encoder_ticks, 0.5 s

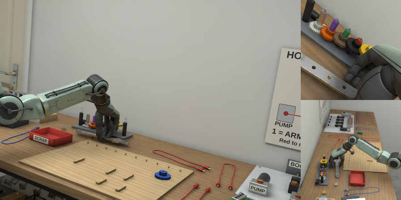R joints 21 33 77 17 -77 -27, 746 -179 25, 0 0 -100, 99 12 0, 35, tips 19 29 148, 31 83 150, 9 82 150, -13 49 76. Torso joints 641. Base. Camera -389 -1023 439, 86 48 -17, 50 -86 12
2289,2422,2921,2240,1175,1736,35,19,29,148,31,83,150,9,82,150,-13,49,76,641,0,0,2048

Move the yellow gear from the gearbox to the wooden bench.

2282,2470,2943,2232,1110,1762,34,19,29,148,31,83,150,9,83,150,-13,48,79,642,0,0,2048
